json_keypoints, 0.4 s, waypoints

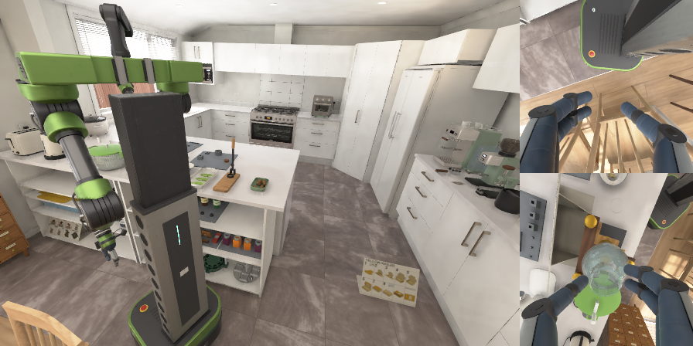R 773 -297 1329, -1 1 -100, -73 69 1, 49, tips 0 -34 145, 12 32 146, -12 32 147. L 37 219 840, 0 0 -100, -100 0 0, 40, tips 0 29 145, 12 -28 146, -12 -28 146. Base. Camera -927 384 1675, 55 -71 -44, -78 -63 4
{"right": {"points": [774.1, -297.8, 1448.6, 798.2, -321.0, 1328.2, 748.0, -273.4, 1328.9], "thumb": [0.0, -33.9, 145.1], "index": [11.5, 32.4, 146.2], "middle": [-11.5, 32.4, 146.5]}, "left": {"points": [36.9, 219.1, 960.2, 6.8, 219.4, 840.2, 66.4, 219.6, 840.1], "thumb": [0.0, 28.8, 145.0], "index": [11.5, -27.9, 146.4], "middle": [-11.5, -27.9, 146.4]}, "base": [0.0, 0.0, 0.000]}

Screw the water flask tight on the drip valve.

{"right": {"points": [772.5, -299.2, 1449.8, 793.2, -306.1, 1329.9, 753.0, -292.0, 1329.7], "thumb": [0.0, -23.7, 143.2], "index": [11.5, 23.8, 145.3], "middle": [-11.5, 23.4, 145.6]}, "left": {"points": [36.8, 218.7, 960.3, 6.8, 219.0, 840.3, 66.7, 219.2, 840.2], "thumb": [0.0, 29.1, 145.1], "index": [11.5, -27.3, 146.5], "middle": [-11.5, -27.3, 146.5]}}
